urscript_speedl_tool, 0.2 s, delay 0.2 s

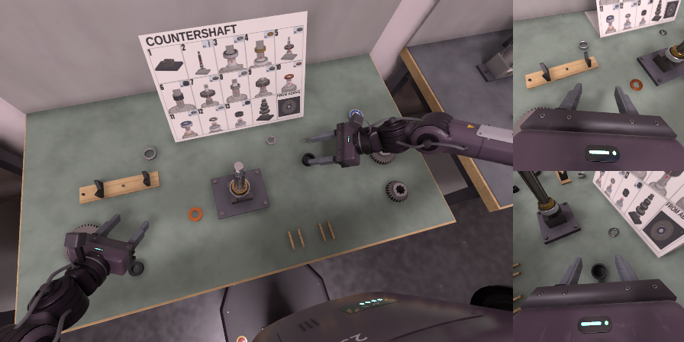R 195 654 310, -76 64 10, 14 0 99, 62. L -274 631 96, 16 64 75, 98 0 -21, 62. Base. Camera 1577, 4 94 35, 100 -5 0

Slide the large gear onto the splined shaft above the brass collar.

speedl(in_tool([0.000, 0.000, 0.000, 0.00, 0.00, 0.00]), a=5) # right
rq_move(88) # right
speedl(in_tool([-0.081, -0.182, -0.028, 0.44, 0.01, -0.33]), a=5) # left
rq_move(114) # left
set_base([0.000, 0.000, 0.00])
